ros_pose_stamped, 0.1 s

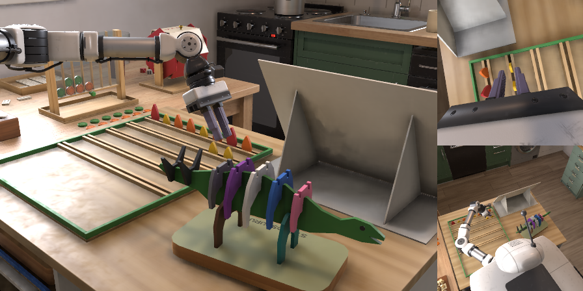R 838 -175 74, -5 -51 -86, -100 9 0, 21. Base. Camera -56 -838 487, 74 56 -37, 60 -80 0
pose: {position: {x: 0.8376, y: -0.1745, z: 0.0735}, orientation: {x: 0.649, y: -0.712, z: 0.179, w: 0.199}}
gripper: {position: 0.0209}
base: {forward: 0.0000, left: 0.0000, turn_left: 0.000}

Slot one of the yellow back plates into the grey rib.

pose: {position: {x: 0.8373, y: -0.1766, z: 0.0697}, orientation: {x: 0.650, y: -0.711, z: 0.179, w: 0.198}}
base: {forward: -0.0001, left: -0.0001, turn_left: 0.000}
